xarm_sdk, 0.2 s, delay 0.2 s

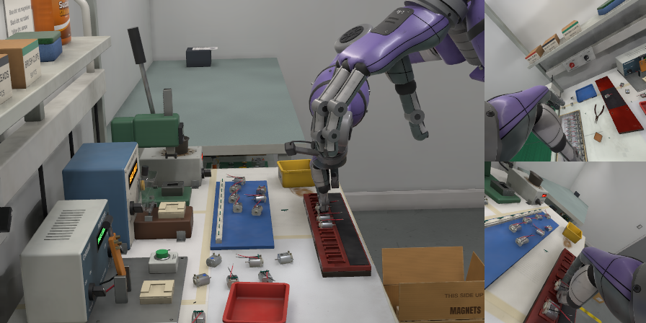R 294 -380 46, -7 -1 -100, -30 -95 3, 7, tips 15 31 124, 15 63 125, 7 45 63, -10 42 56. L 534 264 370, 0 0 -100, -100 0 0, 96, tips 15 12 123, 21 -106 124, 4 -106 125, -13 -107 122. Base. Camera 903 948 570, -30 -91 -28, -95 32 -3
right.set_servo_cartesian([294.2, -380.2, 46.0, 178.4, 3.8, -17.8])
right.set_gripper_position(66)
right.move_thumb(15.0, 31.4, 123.7)
right.move_index(15.3, 62.6, 124.9)
right.move_middle(6.6, 45.1, 63.2)
right.move_ring(-10.0, 42.3, 56.2)
left.set_servo_cartesian([533.9, 263.7, 370.3, -179.9, -0.1, -90.0])
left.set_gripper_position(850)
left.move_thumb(15.0, 12.0, 123.1)
left.move_index(21.1, -105.7, 124.2)
left.move_middle(4.0, -106.2, 125.3)
left.move_ring(-12.6, -106.9, 121.5)
base.move(0.0, 0.0, 0.0)

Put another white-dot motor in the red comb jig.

right.set_servo_cartesian([297.3, -381.7, 40.9, 178.5, 4.0, -18.1])
right.set_gripper_position(0)
right.move_thumb(15.4, 41.2, 120.9)
right.move_index(16.4, 53.9, 122.6)
right.move_middle(6.6, 45.2, 63.2)
right.move_ring(-9.9, 41.5, 56.8)
left.set_servo_cartesian([534.0, 263.6, 370.2, -179.9, -0.1, -90.0])
base.move(0.1, 0.1, 0.0)
